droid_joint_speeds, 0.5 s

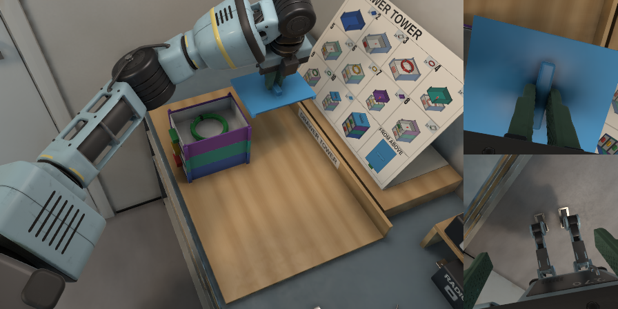R joints 148 3 -65 85 -62 115 -85, 364 33 1188, 0 0 -100, 0 -100 0, 110. L joints -29 100 83 62 71 -116 103, 386 731 1040, -12 17 -98, 80 61 0, 13. Torso joints 356. Camera 466 34 1644, -15 61 -78, 97 25 0

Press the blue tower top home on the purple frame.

[-0.01, 0.00, 0.00, 0.01, 0.00, -0.01, 0.00, 0.00, 1.22, -0.07, -1.32, 0.30, 0.25, 0.01, 0.17, 1.00, 0.003]
